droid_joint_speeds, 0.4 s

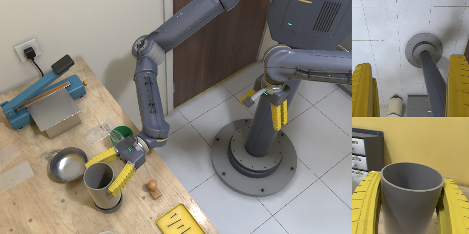R joints 42 46 -50 85 131 63 74, 803 -506 170, 90 -44 0, -44 -90 0, 85. L joints 109 5 -107 110 -100 83 -135, 439 -85 214, 0 0 -100, -51 -86 0, 110. Camera 1137 -160 1140, -54 -17 -83, -30 95 0

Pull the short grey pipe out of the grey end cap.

[0.05, -0.03, 0.01, -0.07, 0.03, -0.02, -0.03, 0.31, 0.00, 0.00, 0.00, 0.00, 0.00, 0.00, 0.00, 0.00]
